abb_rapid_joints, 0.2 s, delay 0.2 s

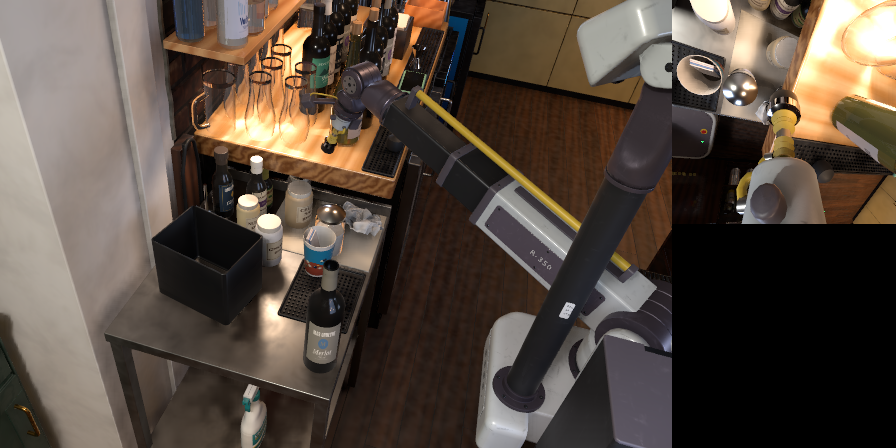R joints -60 103 78 148 0 -83 -65, 431 652 315, 17 30 -94, 79 53 31, 0. Torso joints 680. Camera -696 399 1046, 75 15 -65, 27 -96 9
MoveAbsJ [-59.6,102.7,78.1,148.3,0.4,-82.6,-65.4], vmax, fine, tool0;
g_MoveTo 0.0;
Set_torso [680.0];

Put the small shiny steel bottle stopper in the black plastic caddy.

MoveAbsJ [-66.6,100.2,46.3,114.9,0.0,-52.0,-53.7], vmax, fine, tool0;
